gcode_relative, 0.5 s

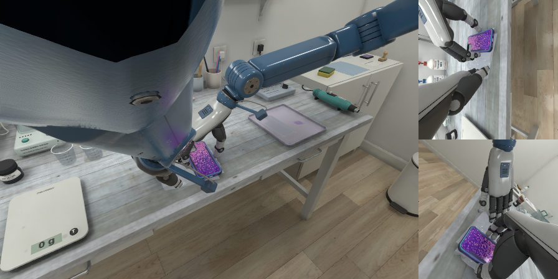R 699 -282 29, 7 -8 -99, 79 62 0, 80, tips 21 15 177, 29 116 178, 6 116 178, -17 113 173, -40 113 155. L 797 -57 39, 43 39 -81, -16 92 35, 42, tips 79 -148 105, 38 -204 137, 6 -218 144, -25 -206 138, -57 -175 121. Camera 546 229 507, 19 -77 -61, -97 -25 0

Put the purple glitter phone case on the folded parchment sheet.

T1 G91 G1 X0.0 Y-1.8 Z-4.3 A2.1 B2.0 C-0.4 S65.0
T2 G91 G1 X0.4 Y2.3 Z14.5 A0.0 B0.0 C0.0 S39.8
